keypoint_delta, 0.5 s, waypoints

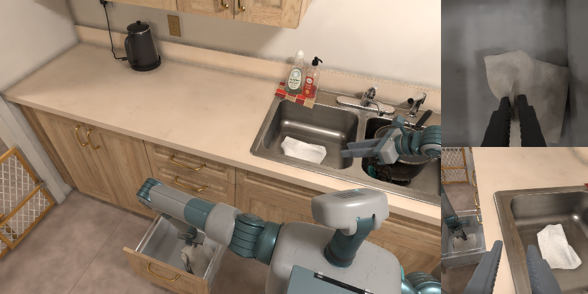R 414 747 716, -57 64 51, 67 0 74, 36. L -170 1521 780, 0 98 19, 96 6 -28, 12. Camera 1834, -1 71 70, 100 2 0

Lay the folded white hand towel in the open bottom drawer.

R500500500 L405583540479499508489496505
